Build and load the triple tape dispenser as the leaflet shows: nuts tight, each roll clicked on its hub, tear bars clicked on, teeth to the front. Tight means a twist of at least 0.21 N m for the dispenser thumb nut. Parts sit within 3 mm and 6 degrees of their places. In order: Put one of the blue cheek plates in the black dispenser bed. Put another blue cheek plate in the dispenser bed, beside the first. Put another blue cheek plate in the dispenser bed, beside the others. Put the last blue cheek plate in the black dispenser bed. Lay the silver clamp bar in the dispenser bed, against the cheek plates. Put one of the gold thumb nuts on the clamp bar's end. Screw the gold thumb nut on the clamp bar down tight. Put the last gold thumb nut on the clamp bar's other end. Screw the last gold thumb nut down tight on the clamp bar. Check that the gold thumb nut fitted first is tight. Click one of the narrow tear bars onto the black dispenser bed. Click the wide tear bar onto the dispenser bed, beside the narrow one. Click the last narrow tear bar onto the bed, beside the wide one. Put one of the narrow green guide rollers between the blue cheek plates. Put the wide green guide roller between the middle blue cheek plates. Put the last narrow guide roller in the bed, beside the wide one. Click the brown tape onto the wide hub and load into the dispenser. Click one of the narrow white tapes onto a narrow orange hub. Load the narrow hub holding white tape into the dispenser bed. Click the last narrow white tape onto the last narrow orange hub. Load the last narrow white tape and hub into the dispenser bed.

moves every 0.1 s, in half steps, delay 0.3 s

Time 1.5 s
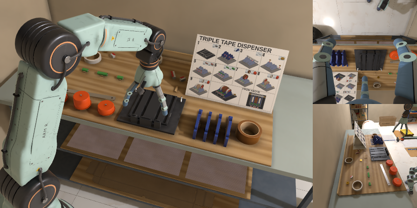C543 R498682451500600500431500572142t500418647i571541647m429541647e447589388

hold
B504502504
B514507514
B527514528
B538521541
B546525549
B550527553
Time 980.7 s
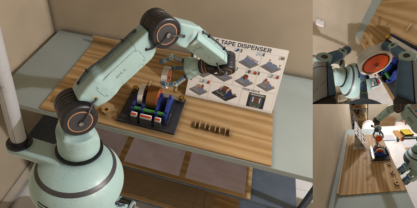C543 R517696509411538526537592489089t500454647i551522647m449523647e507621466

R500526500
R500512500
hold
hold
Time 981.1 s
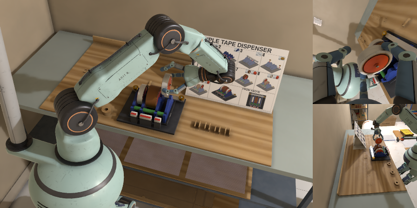C543 R518705508411538526536593489089t500454647i551522647m449523647e510626467

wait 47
R500502500502500501500
R500504500501500503500
R500506500501500503500
R499506502501500503500
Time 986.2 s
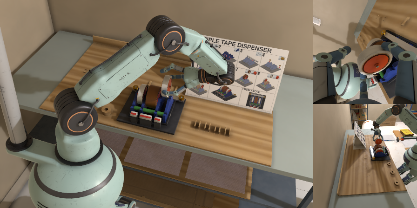C543 R518707508411538526537592489089t500454647i551522647m449523647e511627467

R499506502501500504500
R499506502
R500508500501500503500
R498508499501498503500
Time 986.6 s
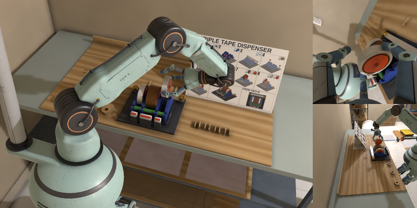C543 R518708509411536527535593490089t500454647i551522647m449523647e511628467

R500508500
R499508502
R499510502
R498510499
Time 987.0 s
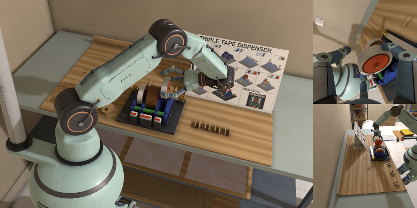C543 R517709509410534526533594491089t500454647i551522647m449523647e513631468

R498510499
R498512499
R500512500
R500510500
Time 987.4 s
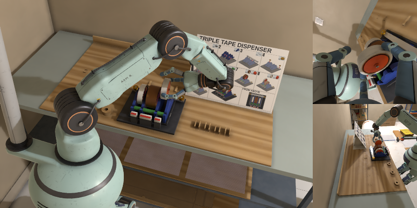C543 R517711509410534526532594491089t500454647i551522647m449523647e513632468

R500500500
hold
hold
hold
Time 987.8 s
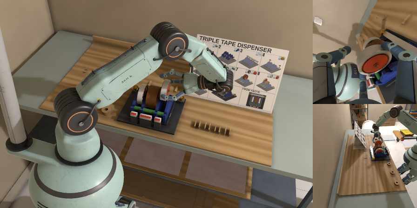C543 R517714509410534526532594491088t500454647i551520646m449520646e514633468

hold
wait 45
R502496501
R502492501
R502494501
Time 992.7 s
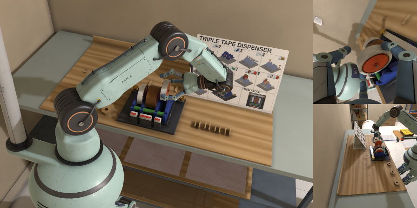C543 R517713509410534526533594491088t500454647i551521646m450521647e514633468

R503498499
hold
hold
hold
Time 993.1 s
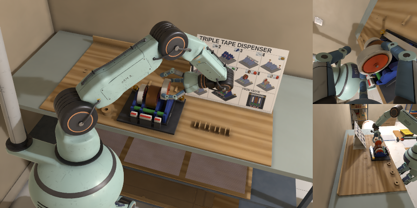C543 R517712509410534526533594491088t500454647i551521646m450521647e513633468

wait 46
R502502501
R502504501
R500506500
R500506500
R499506502
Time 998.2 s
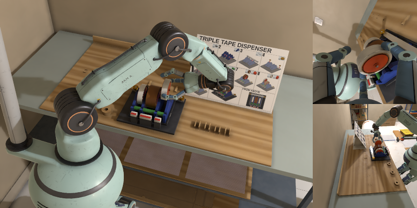C543 R518713509410534526532594491088t500454647i551521646m450521647e514633468

R499504502
R500506500
R500510500
R500510500
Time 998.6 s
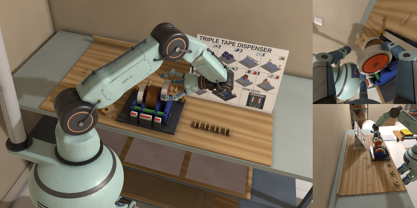C543 R518714509410534526532594491088t500454647i551521646m450521647e514634469

R500510500
R500510500
R500510500
R500510500
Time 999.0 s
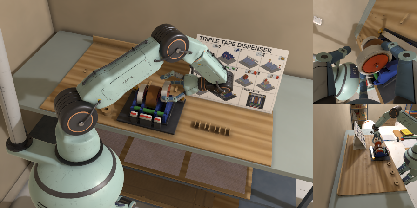C543 R518716509410534526532594491088t500454647i551521646m450521647e515635469

R500510500
R500508500
R500508500
R500510500
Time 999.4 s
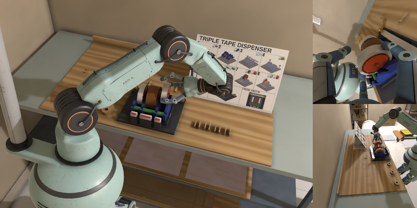C543 R518718509410534526532594491088t500454647i551521646m450521647e515637469

R500510500
R500506500
hold
hold
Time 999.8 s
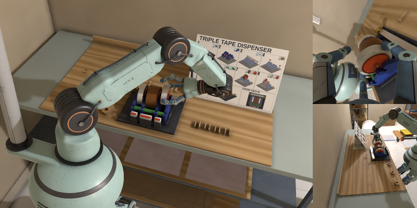C543 R518720509410534526532594491088t500454647i551521646m450521647e516638469

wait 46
R500502500
R499504497
R499506497
R500506500
R500506500
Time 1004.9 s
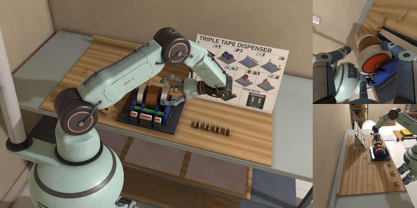C543 R518721509410534526533594491088t500454647i551521646m450521647e516639469

R500506500
R500506500
R500504500
R500504500
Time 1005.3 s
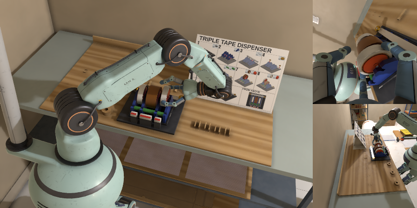C543 R518723509410534526533594491088t500454647i551521646m450521647e516640470

R500504500
R500504500
R500504500
R500504500
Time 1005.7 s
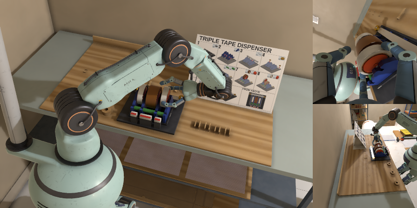C543 R518724509410534526532594491088t500454647i551521646m450521647e517640470

R500504500
R500504500
R500504500
R500504500
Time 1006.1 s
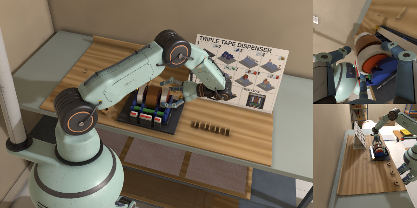C543 R518725509410534526532594491088t500454647i551521646m449521647e517641470

R500504500
R500504500
R500504500
R500504500
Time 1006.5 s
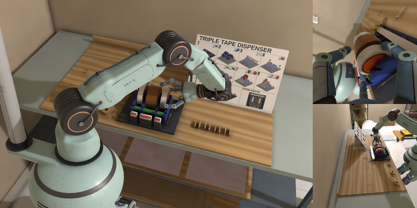C543 R518726509410534526532594491088t500454647i551521646m449521647e517642470

hold
hold
hold
hold
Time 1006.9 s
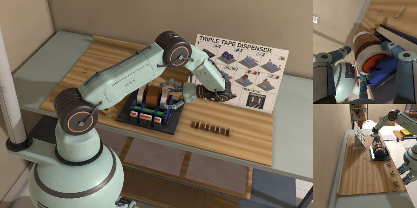C543 R518726509410534526532594491088t500454647i551521646m449521647e518642470

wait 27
R500496500i483497500m516497500
R500494500t500493501i491502501m509502501
Rt500482501i503509501m497509501
Rt500478500i510512500m490512500
Rt500483499i511511499m489511499
Ri509508499m491508499
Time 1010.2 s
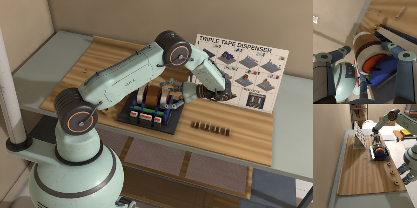C543 R518726509410534526533594491092t500451647i551523647m449523647e517642470

Ri503503499m497503499
hold
Rm501499500
Ri499500500
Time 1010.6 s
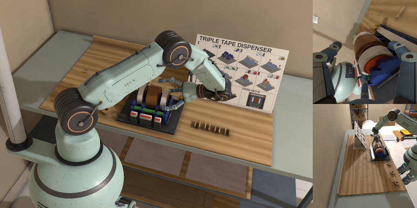C543 R518726509410534526533594491125t500431647i562535647m438535647e517642470

hold
hold
hold
hold
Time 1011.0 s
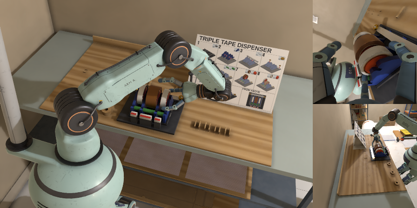C543 R518726509410534526533594491125t500430647i561535646m439535647e517642470

R502486501
R503472499
R503468499
R503468499
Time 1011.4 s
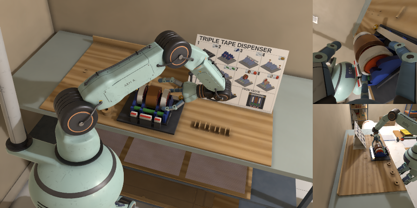C543 R518725509410534526532594491125t500430647i561535646m439535647e517642470

R504468499
R503468497t500494500i505503500m495503500
R503464497499500496500t500492500i507504500m493504500
R501456496498500489500
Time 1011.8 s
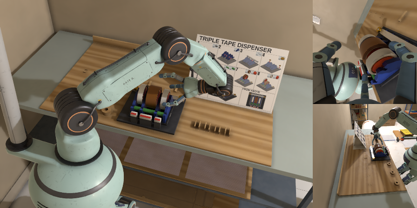C543 R518718509410534526533594491125t500430647i561535646m439535647e516638469

R499446491494500481500
R496440482493500477500
R491440471492500474500
R484444461491500471500
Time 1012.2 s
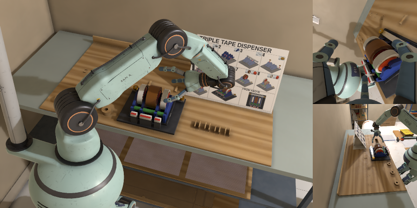C543 R519710508412540526538592489140t500422647i567539646m432539647e513630467

R478446454491500471500
R475450451491498471500
R474454453491498470500
R476456458491500471500
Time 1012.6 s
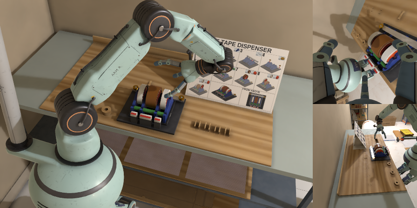C543 R517697501422558524556581484141t500422647i568539646m432539647e501612462

R481466468493500478500
R488478479494498485500
R495490490
hold
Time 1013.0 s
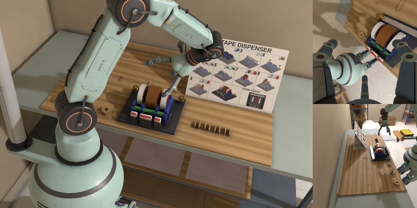C543 R512688491437575520572566479141t500422647i568539646m432539647e483596454

R500500500
hold
hold
hold
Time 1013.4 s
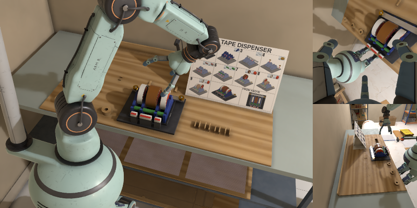C543 R510686489440578518575562478141t500422647i568539646m432539647e477592452

hold
hold
hold
hold
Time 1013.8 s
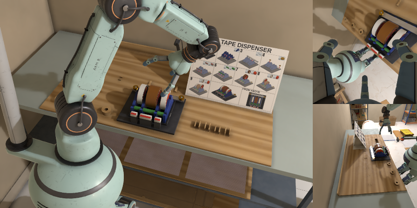C543 R510686489440578518575562478141t500422647i568539646m432539647e477593452

hold
hold
hold
hold
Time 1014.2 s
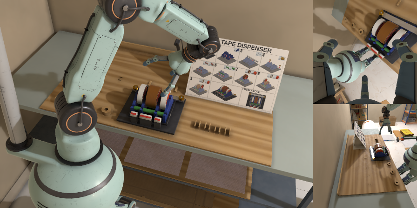C543 R510686489440578518575562478141t500422647i568539646m432539647e477593452

done
